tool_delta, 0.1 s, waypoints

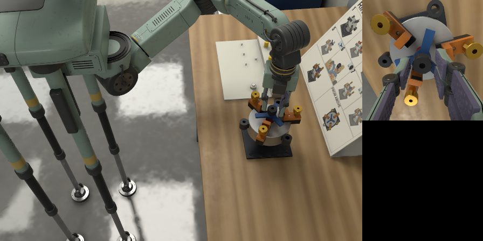R 227 844 699, 0 100 0, 98 0 -21, 34. Base. Camera 1009, -3 79 61, 100 4 0

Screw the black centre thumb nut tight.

R500499500500500441500 B500500500
